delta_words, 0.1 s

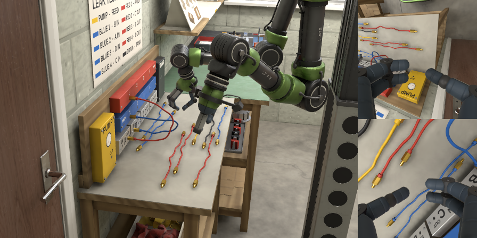R 18 650 1593, -24 97 -10, -82 -25 -52, 24, tips 0 -21 130, 12 20 131, -12 20 130. L 74 471 1039, -15 90 42, -36 35 -87, 24, tips 0 21 129, 12 -20 130, -12 -20 130. Base. Camera 1614, 1 40 92, 100 -2 0

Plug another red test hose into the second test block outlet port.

R right 29 down 25 away 23 cw 18 open 1t500499499i500500500m500501500 L right 0 open 1t500500499i500500499m500500500 B500500500
